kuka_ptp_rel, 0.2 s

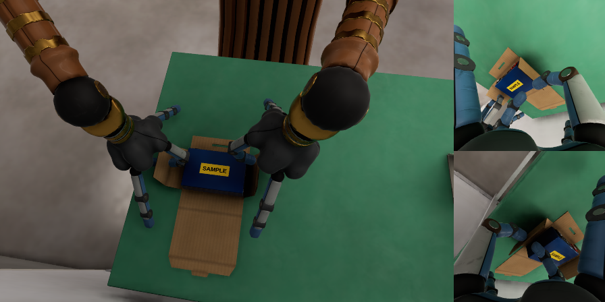R joints 48 55 -117 74 74 -49 -56, 619 -191 35, -1 28 -96, -1 96 28, 20, tips 0 -20 163, 146 0 157, 0 19 162, -146 0 157. L joints -5 12 -11 84 17 -91 -73, 613 31 109, 0 -27 -96, -1 96 -27, 24, tips 0 22 163, 144 0 159, 0 -22 163, -146 0 157. Torso joints 658. Base. Camera 832 14 708, -37 -9 -93, -16 99 -3

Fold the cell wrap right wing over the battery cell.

R: PTP_REL {A1 -0.09, A2 0.41, A3 0.06, A4 1.59, A5 -0.81, A6 -0.53, A7 1.82}
R: GRIP(19.6)
L: GRIP(24.4)
